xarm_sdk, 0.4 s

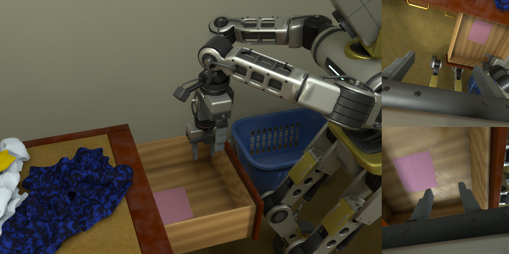R 430 -152 759, 0 0 -100, -100 0 0, 49. L 518 116 1084, 0 0 -100, 0 -100 0, 110. Camera 853 943 1802, -25 -74 -62, -95 31 3
right.set_servo_cartesian([430.1, -151.5, 759.4, -180.0, -0.2, -89.8])
right.set_gripper_position(376)
left.set_servo_cartesian([518.4, 115.5, 1084.3, -180.0, -0.1, 0.0])
left.set_gripper_position(850)

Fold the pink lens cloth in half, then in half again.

right.set_servo_cartesian([525.8, -146.8, 758.7, -179.6, -0.2, -89.8])
left.set_servo_cartesian([518.3, 115.5, 1084.4, -180.0, 0.0, 0.0])
